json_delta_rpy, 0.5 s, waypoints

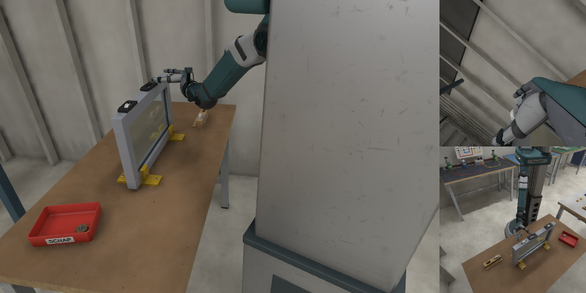R 278 695 1019, -29 95 7, 96 29 0, 60, tips 15 -4 125, 15 97 125, 6 44 75. Base. Camera -487 -22 1343, 72 44 -53, 51 -86 -2

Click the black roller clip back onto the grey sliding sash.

{"arm": {"position": {"x": 1.5, "y": -0.2, "z": -0.3}, "rotation": {"roll": 0.0, "pitch": 0.0, "yaw": -0.1}, "thumb": {"thumb_x": 0.0, "thumb_y": 0.4, "thumb_z": -0.6}, "index": {"index_x": -0.4, "index_y": -0.1, "index_z": -0.2}, "middle": {"middle_x": 0.0, "middle_y": 0.0, "middle_z": 0.1}}, "base": {"forward": -69.1, "left": 0.2, "turn_left": -0.3}}
